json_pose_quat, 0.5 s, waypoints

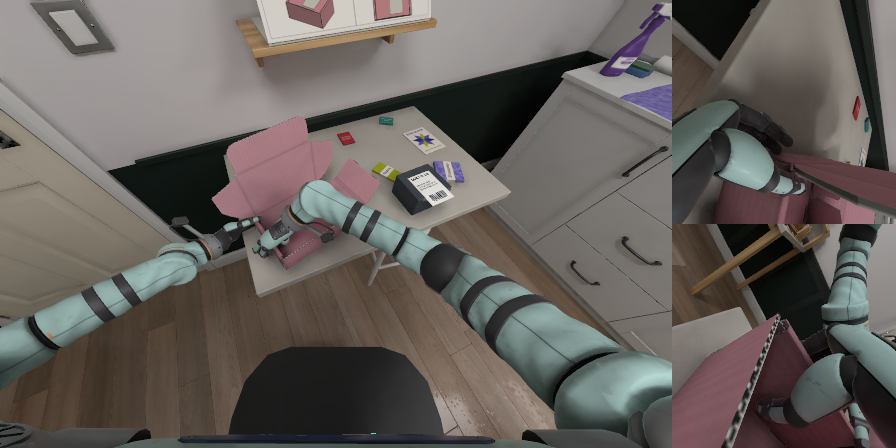R 414 168 794, 8 30 -95, -56 80 21, 21, tips 13 21 105, 17 54 105, 3 55 105. L 495 212 828, 46 -87 19, -61 -15 78, 32, tips 7 -22 107, 17 -65 106, 2 -68 105. Base. Head 0 47. Camera 155 1 1315, 55 0 -84, 0 -100 0
{"right": {"position": [0.414, 0.168, 0.794], "rotation": [0.085, -0.283, 0.946, 0.135], "gripper": 0.021, "thumb": [0.013, 0.021, 0.105], "index": [0.017, 0.054, 0.105], "middle": [0.003, 0.055, 0.105]}, "left": {"position": [0.495, 0.212, 0.828], "rotation": [0.651, 0.634, -0.053, 0.414], "gripper": 0.032, "thumb": [0.007, -0.022, 0.107], "index": [0.017, -0.065, 0.106], "middle": [0.002, -0.068, 0.105]}, "base": [0.000, 0.000, 0.000], "head": [0.002, 0.821]}

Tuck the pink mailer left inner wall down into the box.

{"right": {"position": [0.415, 0.169, 0.792], "rotation": [0.084, -0.283, 0.946, 0.135], "gripper": 0.005, "thumb": [0.013, 0.028, 0.104], "index": [0.017, 0.054, 0.106]}, "left": {"position": [0.492, 0.212, 0.817], "rotation": [0.648, 0.637, -0.055, 0.414], "gripper": 0.016, "thumb": [-0.003, -0.056, 0.093], "index": [0.017, -0.066, 0.106]}, "head": [0.005, 0.821]}
